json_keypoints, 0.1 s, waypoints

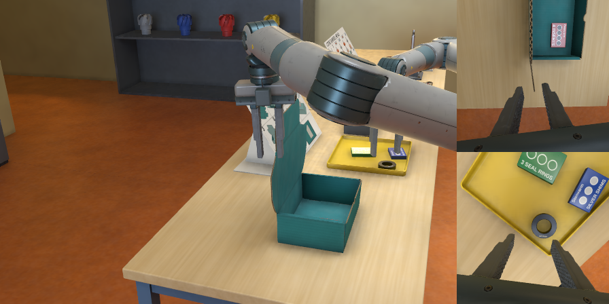R 397 -330 857, 0 1 -100, -86 -51 -1, 68. L 611 201 1047, -5 0 -100, -99 -13 5, 35. Base. Camera 282 1271 1511, 35 -86 -38, -93 -35 -5
{"right": {"points": [396.8, -331.3, 977.2, 434.9, -308.0, 857.5, 359.5, -352.6, 856.9]}, "left": {"points": [617.0, 200.8, 1166.5, 583.7, 197.5, 1048.0, 637.7, 204.8, 1045.2]}, "base": [0.0, 0.0, 0.000]}

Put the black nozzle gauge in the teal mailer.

{"right": {"points": [388.3, -363.6, 925.2, 425.8, -340.7, 805.3, 351.1, -386.6, 805.2]}, "left": {"points": [617.4, 201.3, 1166.1, 583.9, 198.2, 1047.7, 637.9, 205.7, 1044.8]}}
